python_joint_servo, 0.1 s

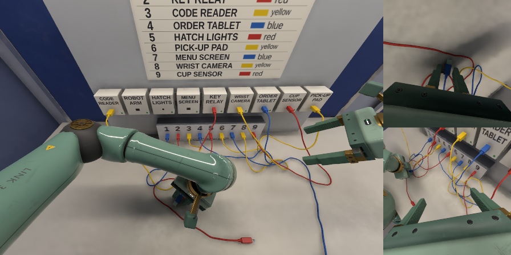R joints -43 79 64 130 132 -79 -5, 392 -323 212, 35 54 -77, 83 -55 0, 108. L joints 87 0 -103 105 128 -136 -54, 343 21 24, 9 42 -91, 52 75 40, 27. Torso joints 280. Base. Head -3 44. Camera 172 -5 498, 72 -4 -70, -5 -100 0
right.servo_j([-0.742, 1.376, 1.115, 2.269, 2.304, -1.379, -0.085])
right.gripper.move(0.108)
left.servo_j([1.519, 0.002, -1.790, 1.841, 2.225, -2.369, -0.940])
left.gripper.move(0.027)
torso.move(0.280)
base.move(0.000, 0.000, 0.000)
head.move(-0.053, 0.769)

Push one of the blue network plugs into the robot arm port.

left.servo_j([1.517, 0.002, -1.789, 1.838, 2.224, -2.369, -0.943])
left.gripper.move(0.000)
